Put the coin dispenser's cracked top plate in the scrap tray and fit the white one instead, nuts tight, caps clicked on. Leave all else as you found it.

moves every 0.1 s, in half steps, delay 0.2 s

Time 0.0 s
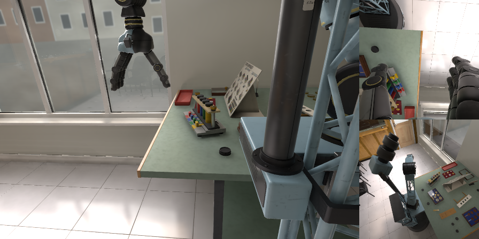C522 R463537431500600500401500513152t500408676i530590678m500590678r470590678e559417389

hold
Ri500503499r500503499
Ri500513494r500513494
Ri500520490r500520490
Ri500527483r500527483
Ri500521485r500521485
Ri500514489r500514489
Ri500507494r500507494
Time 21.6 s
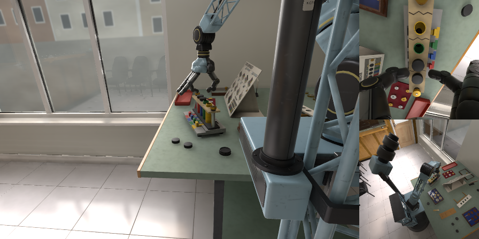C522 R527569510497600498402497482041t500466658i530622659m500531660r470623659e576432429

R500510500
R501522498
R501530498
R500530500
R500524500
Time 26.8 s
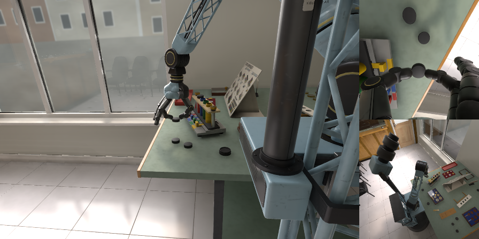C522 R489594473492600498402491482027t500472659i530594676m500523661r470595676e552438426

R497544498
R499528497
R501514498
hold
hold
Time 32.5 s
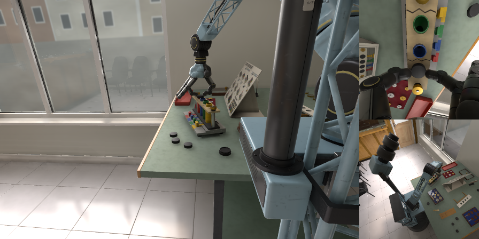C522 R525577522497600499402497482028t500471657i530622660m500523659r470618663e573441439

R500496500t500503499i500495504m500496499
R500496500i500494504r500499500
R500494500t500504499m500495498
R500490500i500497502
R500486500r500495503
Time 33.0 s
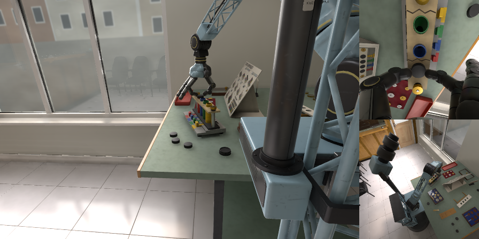C522 R525576522497600499402497482028t500472658i530613666m500523660r470617663e573441439

R500482500i500499501m500494498e496492491
R500480500t500505498i500498502m500493497r500495504
R500474500i500496503m500492497r500496503
R501470498t500506498r500495504
R500480500m500491496r500494504
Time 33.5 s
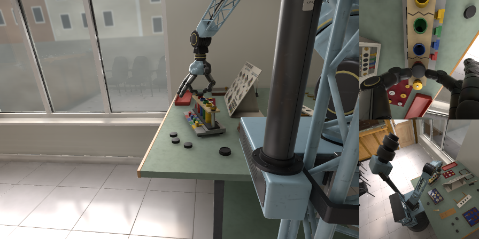C522 R525571522497600499402497482027t500472658i530611668m500523660r470611667e573439437

R500494500t500507497i500497502m500490495r500494504
Ri500496502m500489495
Rt500508497i500496502m500488495r500496502
R498498499t500508496i500495503r500496502
R491488492i500494503m500487494r500496502
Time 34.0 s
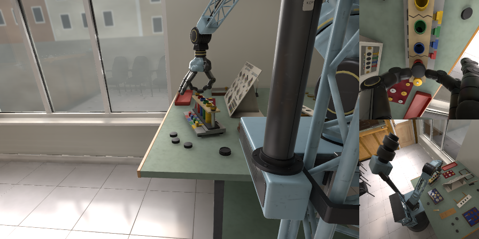C522 R525569522497600499402497482027t500472658i530605671m500523660r470604672e574438436

R480478483i500494503r500495502
R463484469501500503500
R446500459500500504500i500495502r500495502
R434516447
R427526440498500503500
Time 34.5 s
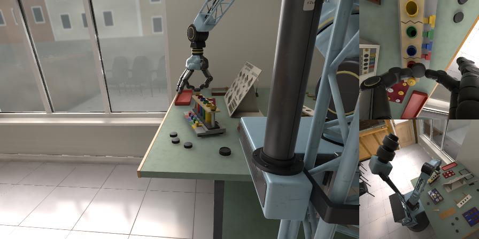C522 R517566516496600499402496482027t500472658i530598675m500523660r470597675e571436432

R426534437
R430542439500500504500
R432552443
R436560448500500504500
R442568454
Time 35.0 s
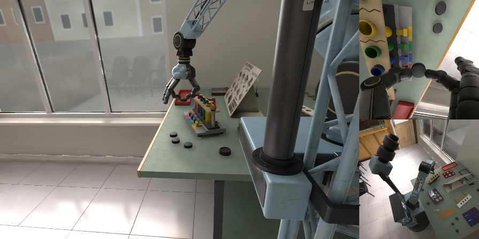C522 R498577500493600499402493483027t500472658i530595676m500523660r470595676e562437430

R450574459500498504500
R462578466
R476580478e463536521
R486572489e468536520
R492558495e478532519
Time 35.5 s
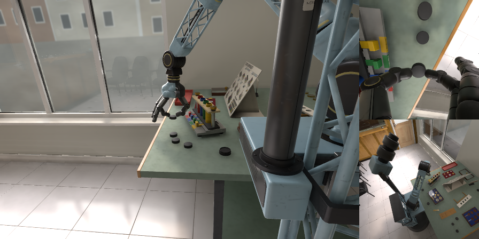C522 R486597489491600498402491482027t500472658i530595676m500523660r470595676e551446435

R498540496e488522516
R499526497e494514510
R500512500e497506505
Re499502502
hold
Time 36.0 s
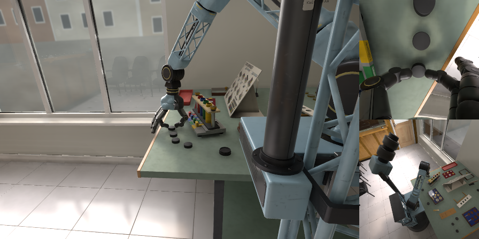C522 R484608489491600498402491482027t500472658i530595676m500523660r470595676e547451439

hold
R500500500499502502500t500504498m500493497
R501500498499504502500t500500499m500499500
R501500498500504500500t500499500m500501500
Rt500499500
R500498500500502500500t500498500m500502500
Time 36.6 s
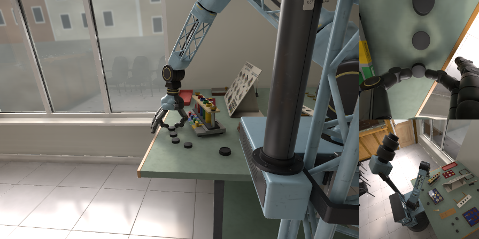C522 R484608489490599498402490484027t500472658i530595676m500523660r470595676e548451439

R502496501500504500500m500502500
R502480501t500495500i500512494m500506500r500512494
R502460501t500495500i500520489m500507500r500520489
R508440498500502500500i500520488r500520488
R517428492500506500500i500516489r500516489
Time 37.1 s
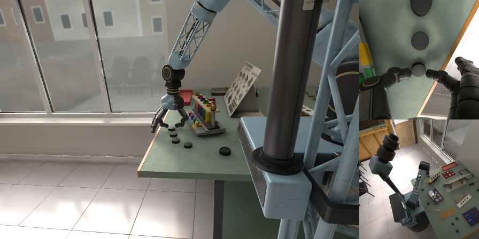C522 R484605489490600498402490486035t500469658i530602673m500528661r470601673e549449437

R530416486499512497500i500510492r500511491
R546412479499520497500i500507494r500507494
R560416476499526497500
R573422475499528494500r500505496
R578430474497530493500i500501499e535444430
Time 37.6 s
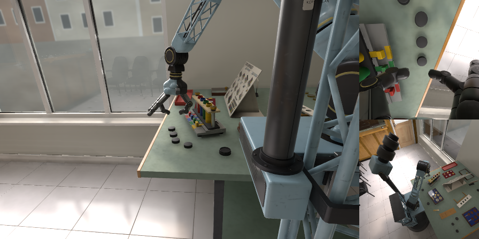C522 R492584485491600500400491498042t500466658i530623658m500532661r470621660e558433423

R582438471497534493500r500503497
R587450467497536493500
R591460465497538493500
R591470465497538493500
R586480469497536493500
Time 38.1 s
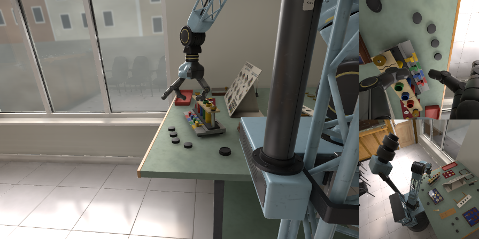C522 R517566477496600501405495532042t500466658i530624657m500532661r470625657e569419405

R574500476496530495500
R556518483498522496500
R530528490498512496500
R509526496
R503516499
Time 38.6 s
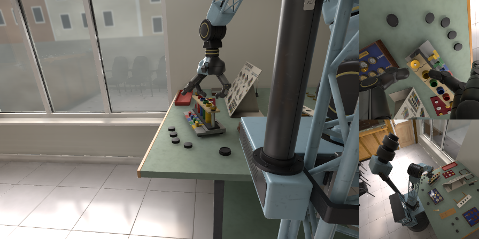C522 R534566471499600500416499554042t500466658i530624657m500532661r470625657e574416399

R502506501
hold
R500500500
R500502500t500503500m500498499
R501510498t500506500m500494499
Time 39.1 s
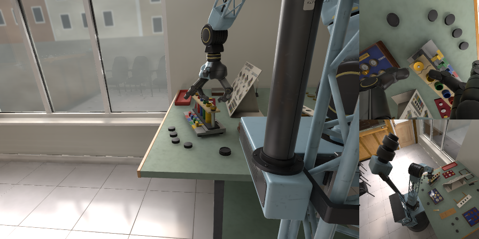C522 R535569471500600500416500554042t500466658i530624657m500532661r470625657e574416400

R500522500t500506500
R500528500t500501500m500499500
R502526501t500502499i500497502m500496499r500497503
R502520501t500501500i500501500m500499500r500500501
R500514500t500500499i500501500m500497499
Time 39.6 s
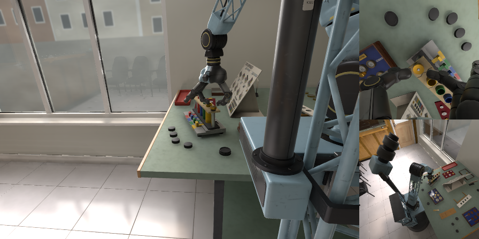C522 R535575471500600500416500554033t500470658i530623658m500527660r470624657e572418404

Rt500503499i500496503m500493498r500497502
R501502498t500500501i500501500m500500501r500501499
Rt500501501i500502498r500504497
Ri500505496r500505496
Ri500504496
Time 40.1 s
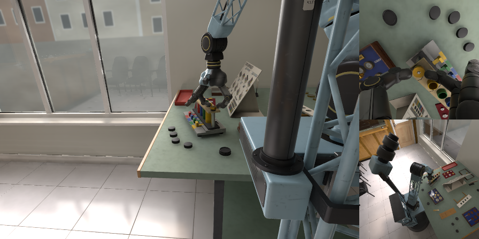C522 R535577471500600500416500554028t500472658i530622660m500524660r470622660e571419405

R500498500t500502500i500502498m500498500r500501499
Rt500506500m500495500
R499498502502498501500m500495500
R500498500m500495500
R500498500500498500500t500499499m500499499
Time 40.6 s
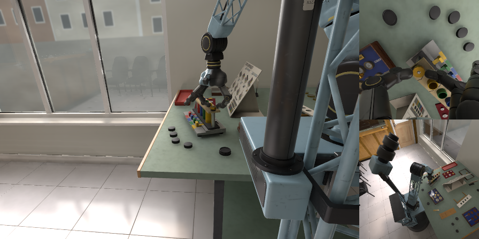C522 R535577471499600500416499554023t500475658i530625657m500522660r470625657e571419405

R500500500500496500500t500502498i500497503m500495497r500497502
R500500500500496500500i500495505r500495504
Rt500503498m500495498r500494505
R500500500500490500500m500494498r500495504
R500500500500458500500t500504498i500498502r500494504
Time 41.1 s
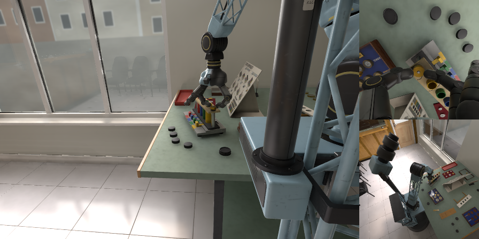C522 R535576471499600500414499552021t500476658i530621660m500520660r470620660e572419405

R498500499500424500500t500505498i500498502m500493497r500494504
R500500500500408500500i500497502m500493497r500495504
R500500500500404500500t500506498m500492497
R500500500500406500500t500507497i500498502m500491496r500496503e520502513
R500500500500406500500i500494504m500490496r500496503
